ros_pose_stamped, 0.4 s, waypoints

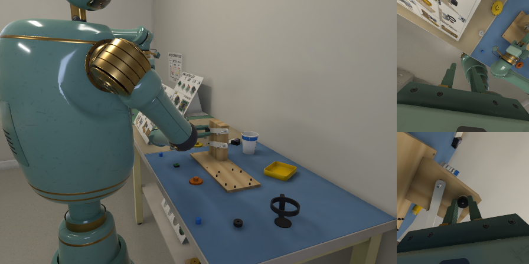R 541 25 126, 96 -29 0, 22 74 64, 23. L 393 287 300, 0 0 -100, 0 -100 0, 32. Base. Camera -234 -840 486, 62 73 -30, 77 -64 2
right_pose: {position: {x: 0.5410, y: 0.0254, z: 0.1259}, orientation: {x: 0.333, y: 0.625, z: 0.140, w: 0.692}}
right_gripper: {position: 0.0234}
left_pose: {position: {x: 0.3932, y: 0.2867, z: 0.2997}, orientation: {x: 1.000, y: 0.002, z: 0.001, w: 0.000}}
left_gripper: {position: 0.0322}
base: {forward: 0.0000, left: 0.0000, turn_left: 0.000}

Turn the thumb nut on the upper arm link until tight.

right_pose: {position: {x: 0.5401, y: 0.0241, z: 0.1260}, orientation: {x: 0.570, y: 0.421, z: 0.424, w: 0.564}}
right_gripper: {position: 0.0166}
left_pose: {position: {x: 0.3933, y: 0.2857, z: 0.2998}, orientation: {x: 1.000, y: -0.003, z: 0.001, w: 0.001}}
base: {forward: -0.0001, left: -0.0002, turn_left: -0.001}
